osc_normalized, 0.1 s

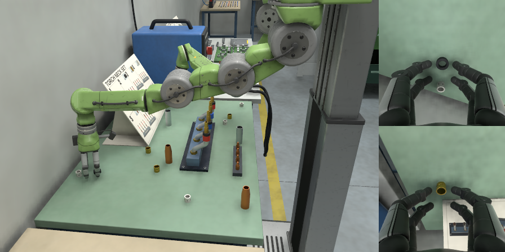R 531 -411 28, 29 0 -96, 0 100 0, 36, tips 18 -26 146, 18 26 146, -18 26 147, -18 -26 147. L 707 206 18, 6 2 -100, -42 91 0, 40, tips 18 28 147, 18 -28 147, -18 -28 147, -18 28 146. Base. Camera 230 1089 652, 13 -88 -45, -99 -13 -3

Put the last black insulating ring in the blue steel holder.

[-0.002, -0.003, -0.013, 0.000, 0.000, 0.000, 0.42, 0.000, 0.000, 0.000, 0.000, 0.000, 0.000, 0.000, 0.000, 0.000, 0.000, 0.000, 0.000, -0.003, 0.003, -0.008, 0.000, 0.000, 0.000, 0.37, 0.000, 0.000, 0.000, 0.000, 0.000, 0.000, 0.000, 0.000, 0.000, 0.000, 0.000, 0.000, 0.000, 0.000, 0.000]
